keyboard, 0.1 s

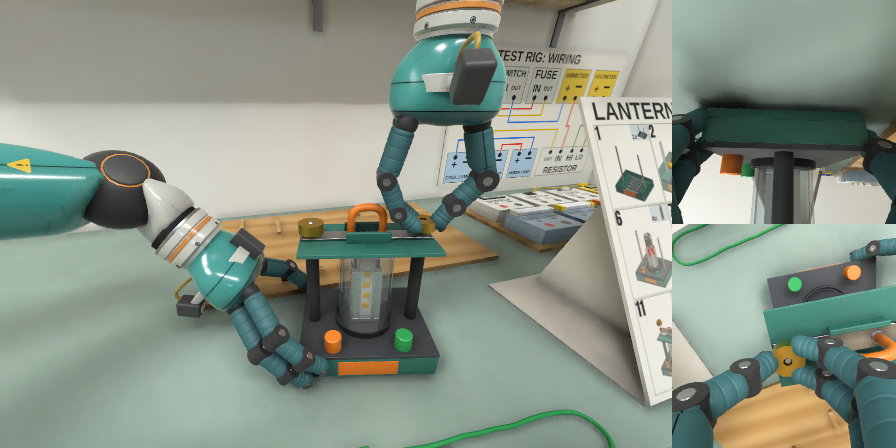R 90 101 246, 0 100 0, -99 0 11, 8, tips 0 -13 143, 12 13 145, -12 12 145. L -29 235 240, 72 69 1, -1 0 100, 103, tips 0 61 145, 12 -59 147, -12 -59 147. Base. Head -16 24. Camera 1078, 0 41 91, 100 0 0

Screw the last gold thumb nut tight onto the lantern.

R> e13 x8 L> x15 thumb 0 -1 -1 index 0 1 0 middle 0 1 -1
